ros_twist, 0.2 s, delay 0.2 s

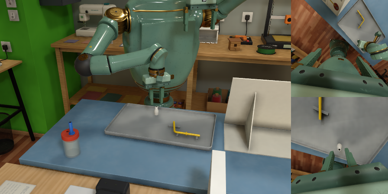R 359 -132 892, 0 0 -100, 4 -100 0, 34. L 343 59 1194, 0 0 -100, 0 -100 0, 110. Base. Camera 1391 -465 1421, -87 24 -43, 27 96 -1

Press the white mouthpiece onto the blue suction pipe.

right_twist: {linear: {x: 0.001, y: 0.000, z: -0.002}, angular: {x: -0.01, y: 0.00, z: -0.04}}
right_gripper: {position: 0.034}
left_twist: {linear: {x: 0.000, y: 0.000, z: 0.000}, angular: {x: 0.00, y: 0.00, z: 0.00}}
left_gripper: {position: 0.110}
cmd_vel: {linear: {x: 0.000, y: 0.000}, angular: {z: 0.00}}
